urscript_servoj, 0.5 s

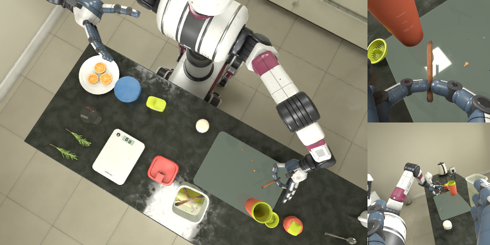R joints 169 71 58 118 4 -43 53, 374 -126 521, 12 99 -7, 97 -13 -23, 126, tips 0 -75 145, 23 74 147, 0 74 147, -23 74 147. L joints 141 31 -57 96 83 -68 -68, 468 610 68, 65 -24 -72, -56 -79 -24, 1, tips 0 12 130, 23 -88 140, 0 -7 131, -23 -88 140. Torso joints 192. Camera 590 212 1192, -13 -7 -99, -50 87 0
servoj([2.9490, 1.2321, 1.0196, 2.0634, 0.0667, -0.7461, 0.9185]) # right
rq_move(0) # right
set_thumb([0.000, -0.075, 0.145]) # right
set_index([0.023, 0.074, 0.147]) # right
set_middle([0.000, 0.074, 0.147]) # right
set_ring([-0.023, 0.074, 0.147]) # right
servoj([2.4589, 0.5334, -0.9984, 1.6766, 1.4512, -1.1832, -1.1873]) # left
rq_move(253) # left
set_thumb([0.000, 0.012, 0.130]) # left
set_index([0.023, -0.088, 0.140]) # left
set_middle([0.000, -0.007, 0.131]) # left
set_ring([-0.023, -0.088, 0.140]) # left
set_torso([0.192])

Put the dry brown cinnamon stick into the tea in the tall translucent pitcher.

servoj([2.9519, 1.2318, 1.0198, 2.0633, 0.0656, -0.7462, 0.9214]) # right
servoj([2.6541, 0.4205, -1.1217, 1.6470, 1.3085, -1.3121, -1.5225]) # left
rq_move(254) # left
set_thumb([0.000, 0.007, 0.126]) # left
set_index([0.023, -0.083, 0.144]) # left
set_middle([0.000, 0.001, 0.126]) # left
set_ring([-0.023, -0.083, 0.144]) # left
